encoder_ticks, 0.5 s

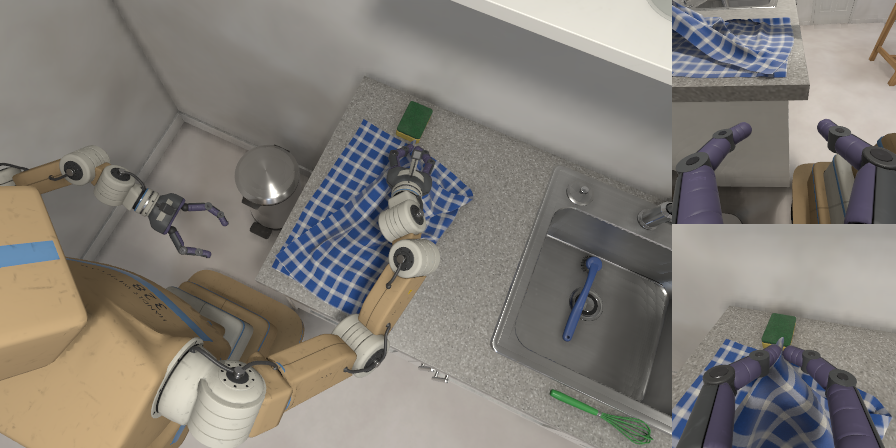R joints 35 29 3 89 -53 -42 140, 624 -363 1055, 87 17 -47, 19 -98 0, 0, tips 0 -10 145, 0 7 145. L joints 25 29 -47 118 -55 -15 135, 271 -27 951, 3 -88 -47, -100 -4 0, 66, tips 0 42 146, 0 -41 147. Torso joints 556. Camera 142 -389 1956, 27 12 -96, 43 -90 1
2441,2383,2077,3060,1444,1568,3644,0,0,-10,145,0,7,145,2337,2374,1510,3387,1425,1883,3582,66,0,42,146,0,-41,147,556

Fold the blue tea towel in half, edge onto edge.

2474,2345,2001,2965,1519,1614,3559,0,0,-3,142,0,-3,141,2337,2374,1510,3387,1425,1883,3581,66,0,42,146,0,-41,147,556
